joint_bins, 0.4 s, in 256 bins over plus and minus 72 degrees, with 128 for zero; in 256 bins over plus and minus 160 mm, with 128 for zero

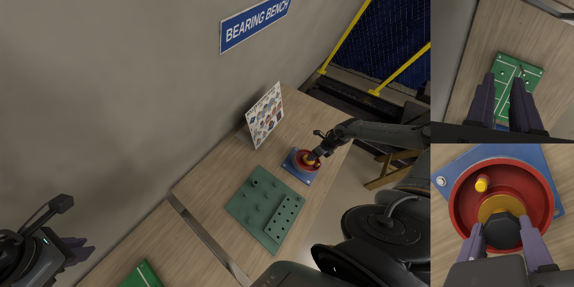R joints 41 95 -94 77 -39 14 -96, 194 -723 996, 0 0 -100, 9 100 0, 42. L joints 145 49 -125 133 -74 31 -78, 358 240 1352, 0 0 -100, -91 -42 0, 21. Torso joints 646. Base. Head -34 59. Camera 216 -38 1764, 42 -29 -86, -57 -82 0

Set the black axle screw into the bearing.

129 128 127 128 128 127 211 88 128 128 128 128 128 128 128 56 128 128 128 128 128 128
